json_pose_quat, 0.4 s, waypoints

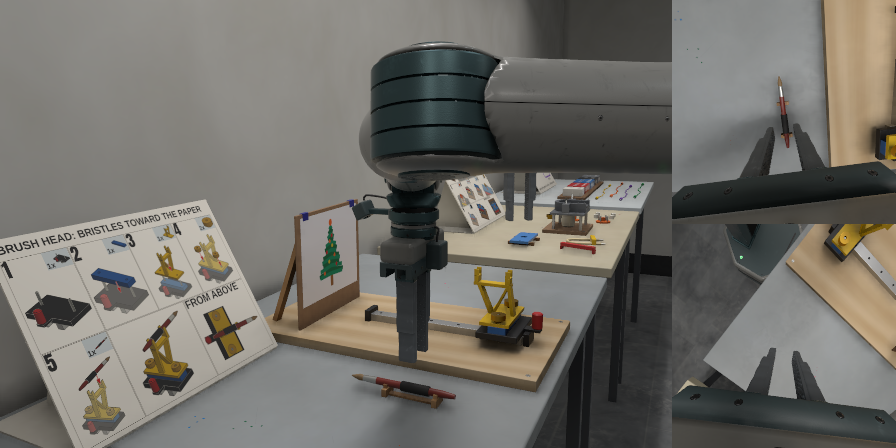R 419 -470 987, 0 1 -100, 94 35 0, 30. L 546 87 881, 0 0 -100, -18 -98 0, 35. Base. Camera 387 915 1214, 31 -94 -18, -95 -31 -3
{"right": {"position": [0.419, -0.470, 0.987], "rotation": [0.004, -0.568, -0.823, -0.004], "gripper": 0.030}, "left": {"position": [0.546, 0.087, 0.881], "rotation": [0.002, -0.996, 0.091, -0.001], "gripper": 0.035}, "base": [0.000, 0.000, 0.000]}

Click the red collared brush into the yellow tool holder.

{"right": {"position": [0.418, -0.492, 0.990], "rotation": [0.001, -0.567, -0.824, 0.000], "gripper": 0.031}, "left": {"position": [0.545, 0.085, 0.879], "rotation": [-0.001, -0.996, 0.092, -0.001]}}
